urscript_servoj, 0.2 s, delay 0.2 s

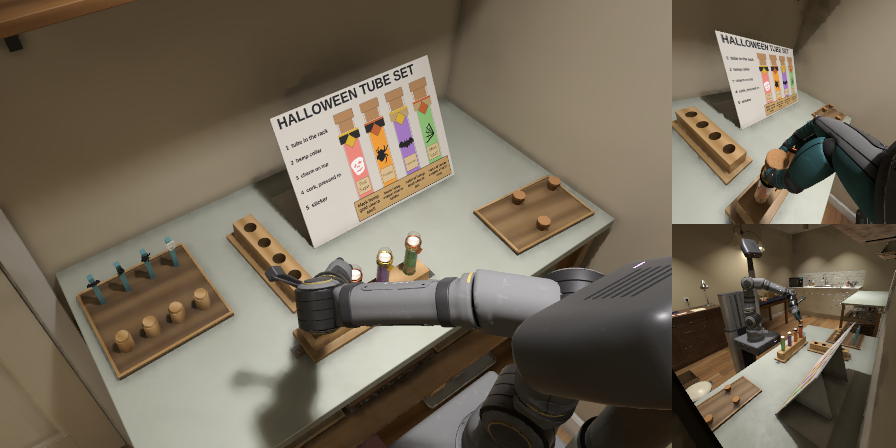R joints -20 -7 21 120 -47 70 143, 408 124 178, 45 9 -89, 26 -97 3, 13, tips 13 21 104, 13 56 105, 6 38 53. Torso joints 503. Base. Camera -71 432 960, 55 -39 -74, -58 -82 0
servoj([-0.3413, -0.1168, 0.3734, 2.0870, -0.8222, 1.2243, 2.4978])
rq_move(213)
set_thumb([0.013, 0.021, 0.104])
set_index([0.013, 0.056, 0.105])
set_middle([0.006, 0.038, 0.053])
set_torso([0.503])
set_base([0.000, 0.000, 0.0000])

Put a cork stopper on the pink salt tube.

servoj([-0.3397, -0.1303, 0.3798, 2.1497, -0.8663, 1.1716, 2.5823])
rq_move(255)
set_thumb([0.014, 0.038, 0.099])
set_index([0.016, 0.038, 0.099])
set_base([0.000, 0.000, 0.0001])
